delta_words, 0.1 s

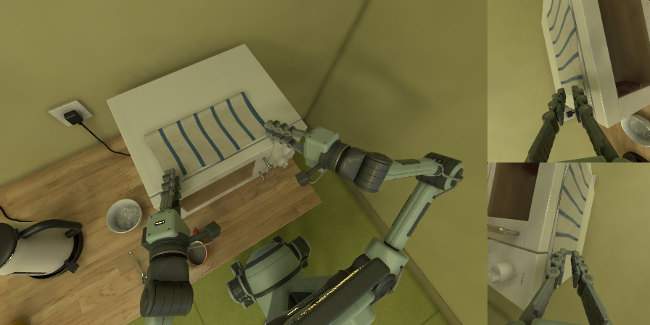R 91 505 283, -68 42 60, -22 -90 39, 12. L -146 505 147, -18 42 89, 22 90 -38, 15. Camera 824, 3 93 36, 100 -4 0

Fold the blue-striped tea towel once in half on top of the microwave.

R left 29 up 11 away 20 tipnear 2 tipright 1 open 2 L left 3 up 10 away 35 tipnear 2 tipright 2
